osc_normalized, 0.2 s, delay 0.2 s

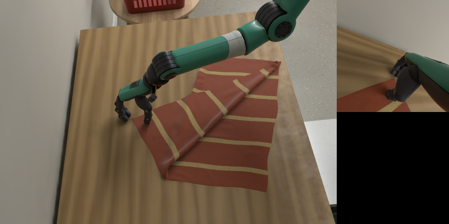R 795 176 20, 0 1 -100, 91 -41 0, 55, tips 21 20 153, 30 96 155, 6 96 154. Camera 618 1505 1304, 4 -72 -69, -99 4 -10

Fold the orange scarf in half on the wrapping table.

[-0.016, 0.007, -0.003, 0.000, 0.000, 0.000, 0.43, 0.002, 0.050, -0.009, 0.000, -0.032, -0.004, 0.000, -0.027, -0.007]
